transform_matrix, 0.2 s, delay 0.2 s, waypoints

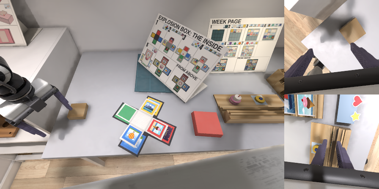R 311 -755 113, 14 -2 -99, -97 17 -14, 28. L 401 280 118, 0 0 -100, 79 -62 0, 114. Base. Head -10 54. Camera 142 -13 564, 58 -10 -81, -17 -98 0
right matrix: -0.171 -0.975 0.143 0.311 -0.985 0.170 -0.018 -0.755 -0.006 -0.144 -0.990 0.113; gripper: 0.028
left matrix: 0.617 0.787 0.001 0.401 0.787 -0.617 0.001 0.280 0.001 0.000 -1.000 0.118; gripper: 0.114
base: 0.000 0.000 0.000
head: -0.173 0.941

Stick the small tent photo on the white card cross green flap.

right matrix: -0.167 -0.976 0.142 0.314 -0.986 0.165 -0.023 -0.755 -0.001 -0.144 -0.990 0.089
left matrix: 0.624 0.781 0.001 0.401 0.781 -0.624 0.004 0.280 0.004 -0.001 -1.000 0.118
head: -0.173 0.940
